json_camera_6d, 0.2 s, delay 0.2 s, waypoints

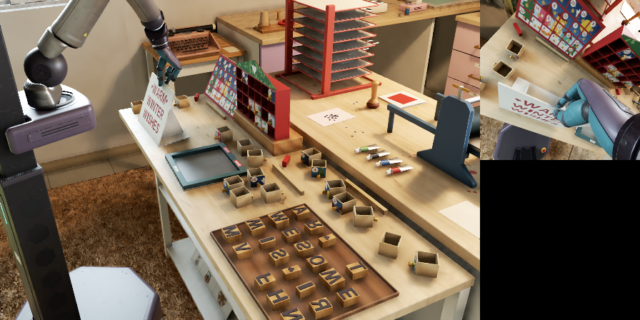R -274 -274 1758, -36 88 30, 87 21 44, 0, tips 15 38 124, 17 50 125, 6 45 63, -10 43 56, -22 42 51. Base. Camera 788, -3 -87 -49
{"arm": {"position": [-0.274, -0.274, 1.758], "rotation": [-0.324, -0.420, 0.848, 0.873, 0.213, 0.439], "gripper": 0.000, "thumb": [0.015, 0.038, 0.124], "index": [0.017, 0.050, 0.125], "middle": [0.006, 0.045, 0.063], "ring": [-0.010, 0.043, 0.056], "little": [-0.022, 0.042, 0.051]}, "base": [0.000, 0.000, 0.000]}

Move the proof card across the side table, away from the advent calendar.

{"arm": {"position": [-0.267, -0.270, 1.764], "rotation": [-0.326, -0.413, 0.851, 0.854, 0.257, 0.452], "gripper": 0.000, "thumb": [0.019, 0.054, 0.118], "index": [0.020, 0.034, 0.118], "middle": [0.006, 0.045, 0.063], "ring": [-0.010, 0.043, 0.056], "little": [-0.021, 0.041, 0.051]}, "base": [0.000, 0.000, 0.000]}
